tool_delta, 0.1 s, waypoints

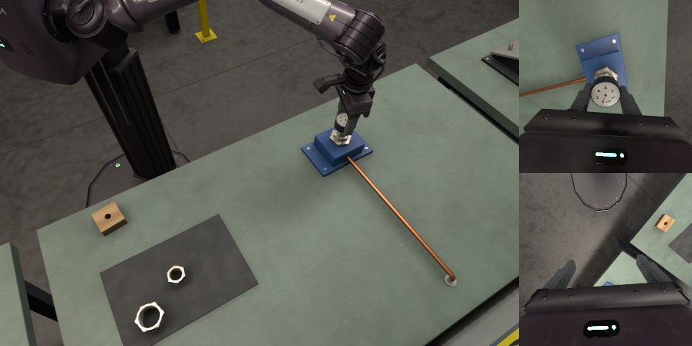R -640 445 476, 0 100 0, 94 0 -35, 110. L 214 673 607, 0 100 0, -17 0 98, 48. Base. Camera 1642, 0 83 56, 100 0 0

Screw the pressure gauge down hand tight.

R500500500500500500500 L499500499500500567490 B500500499
